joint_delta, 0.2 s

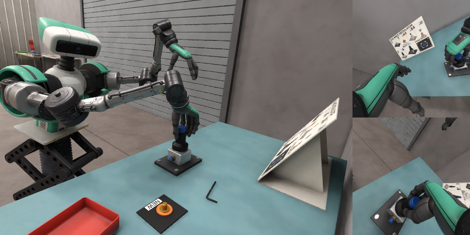R joints 101 17 -57 42 94 -89 -55, 672 -97 116, 0 0 -100, 17 99 0, 28, tips 18 26 124, 21 68 125, 4 69 125, -13 65 122, -28 67 109. L joints 105 19 -39 82 47 -115 37, 596 117 297, 0 0 -100, -100 0 0, 96, tips 15 12 123, 21 -106 124, 4 -106 125, -13 -107 122, -28 -104 102. Torso joints 155. Camera 850 -761 399, -27 91 -31, 95 31 7

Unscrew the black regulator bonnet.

R500498500497499502499485t495523492i499490497m501495498r500500500l500501500 L499500500498500502499500
